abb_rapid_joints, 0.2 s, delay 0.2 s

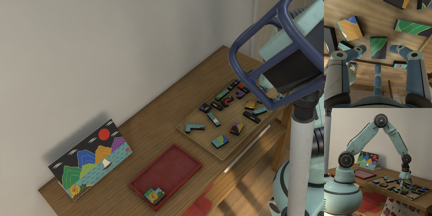R joints 39 30 114 10 30 62, 331 -281 48, -1 1 -100, -31 -95 -1, 62, tips 0 -39 147, 34 20 147, -34 19 147. Torso joints 278. Base. Camera -226 748 1221, 56 -40 -73, -69 -71 -13
MoveAbsJ [38.5,30.3,114.1,9.8,30.4,61.6], vmax, fine, tool0;
g_MoveTo 61.9;
Set_thumb [0.0,-39.1,147.1];
Set_index [33.8,19.6,147.0];
Set_middle [-33.7,19.0,146.8];
Set_torso [277.6];
Set_base [0.0,0.0,0.0];

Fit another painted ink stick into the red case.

MoveAbsJ [38.6,31.0,114.0,9.9,29.4,61.3], vmax, fine, tool0;
g_MoveTo 62.1;
Set_thumb [0.0,-39.5,147.1];
Set_index [34.1,19.7,147.0];
Set_middle [-34.2,19.5,146.7];
Set_base [0.1,0.2,0.0];
